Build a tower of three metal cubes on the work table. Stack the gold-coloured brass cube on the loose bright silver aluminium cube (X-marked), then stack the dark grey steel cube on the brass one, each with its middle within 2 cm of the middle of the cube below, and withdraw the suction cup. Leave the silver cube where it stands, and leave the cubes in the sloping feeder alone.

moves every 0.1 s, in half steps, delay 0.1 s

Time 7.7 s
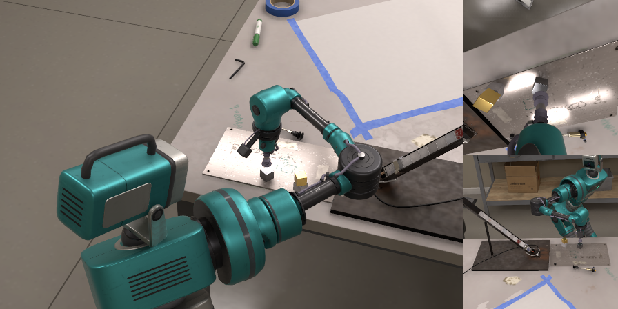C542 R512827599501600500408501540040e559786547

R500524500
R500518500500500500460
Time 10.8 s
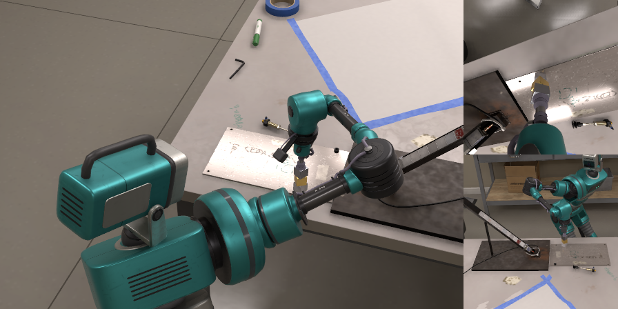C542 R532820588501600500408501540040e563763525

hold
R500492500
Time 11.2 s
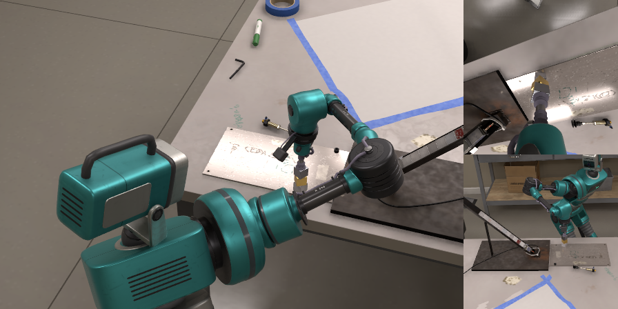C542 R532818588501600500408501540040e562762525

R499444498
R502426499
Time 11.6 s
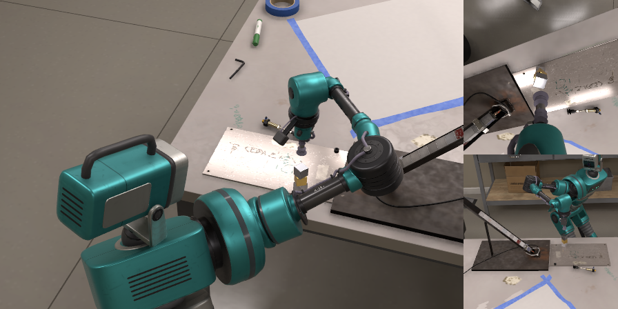C542 R532805588500600500408500540040e562760523

R500434500
R501452502
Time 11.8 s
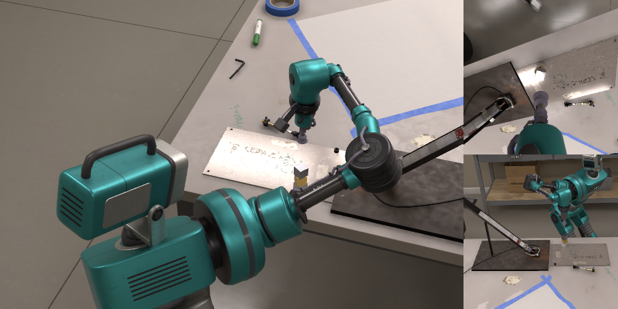C542 R532795588501600500408501540040e560756523

R500470500
R500486500
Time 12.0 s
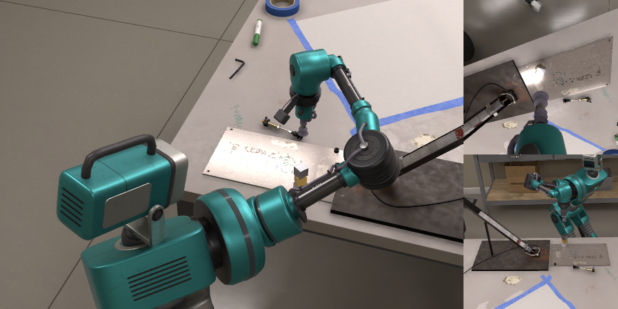C542 R532791588500600500408501540040e560755523

R500496500
hold
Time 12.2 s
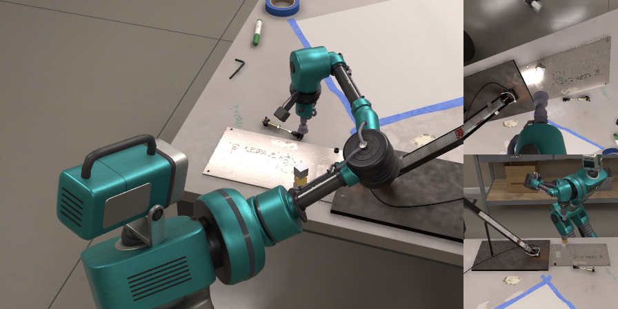C542 R532790588500600500408501540040e559755523

hold
hold
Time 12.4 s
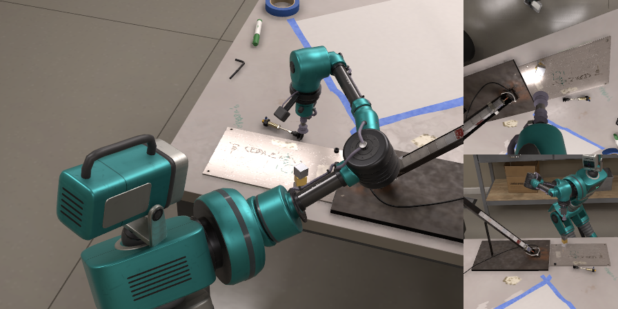C542 R532790588501600500408501540040e559755523

hold
hold
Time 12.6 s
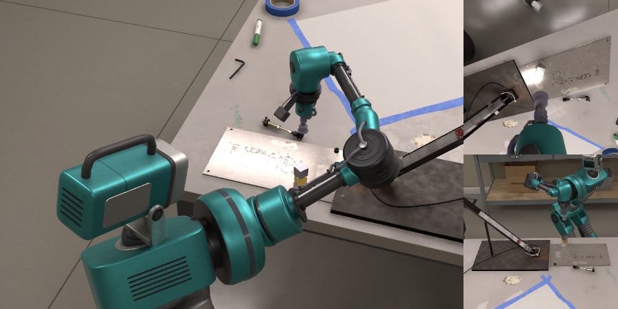C542 R532790588501600500408501540040e559755523

hold
hold
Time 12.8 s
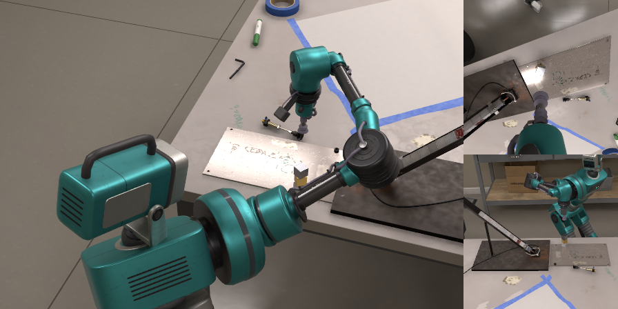C542 R532790588501600500408501540040e559755523

hold
hold
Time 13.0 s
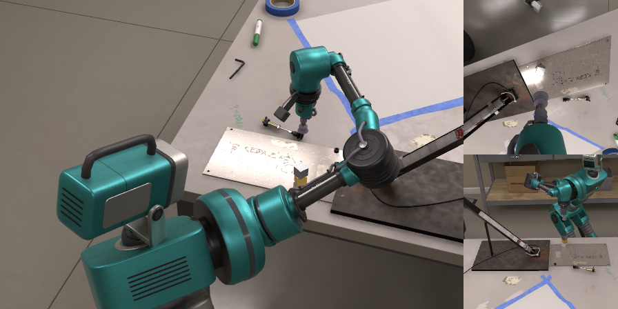C542 R532790588501600500408501540040e559755523

done
